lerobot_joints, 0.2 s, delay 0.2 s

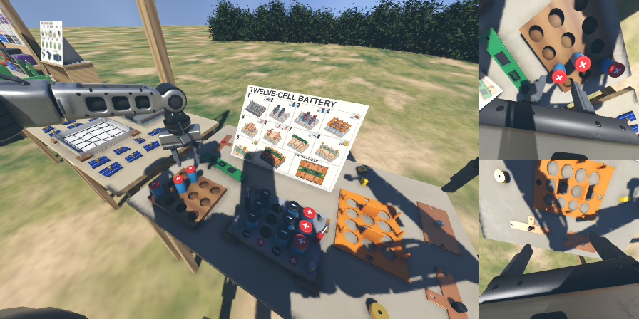R joints 128 79 -121 107 -82 94 -71, 380 -400 182, 0 0 -100, 99 12 0, 110. L joints 102 50 -109 93 97 -80 68, 479 266 108, 0 0 -100, -45 89 0, 50. Torso joints 428. Base. Head 12 41. Camera 123 17 459, 74 16 -65, 21 -98 0
{"right_j1.pos": 127.7, "right_j2.pos": 79.0, "right_j3.pos": -120.9, "right_j4.pos": 107.1, "right_j5.pos": -81.7, "right_j6.pos": 93.9, "right_j7.pos": -70.6, "right_grip.pos": 100, "left_j1.pos": 101.6, "left_j2.pos": 50.1, "left_j3.pos": -109.1, "left_j4.pos": 93.2, "left_j5.pos": 97.1, "left_j6.pos": -79.5, "left_j7.pos": 67.8, "left_grip.pos": 45, "t1.pos": 427.7, "forward.pos": 0.0, "left.pos": 0.0, "turn_left.pos": 0.0, "pan.pos": 11.9, "tilt.pos": 40.8}

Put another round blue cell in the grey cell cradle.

{"right_j1.pos": 127.6, "right_j2.pos": 79.0, "right_j3.pos": -120.9, "right_j4.pos": 107.1, "right_j5.pos": -81.7, "right_j6.pos": 93.9, "right_j7.pos": -70.6, "right_grip.pos": 100, "left_j1.pos": 98.2, "left_j2.pos": 49.7, "left_j3.pos": -109.7, "left_j4.pos": 92.7, "left_j5.pos": 94.9, "left_j6.pos": -76.4, "left_j7.pos": 68.1, "left_grip.pos": 45, "t1.pos": 427.7, "forward.pos": -0.1, "left.pos": 0.0, "turn_left.pos": 0.0, "pan.pos": 11.9, "tilt.pos": 40.8}
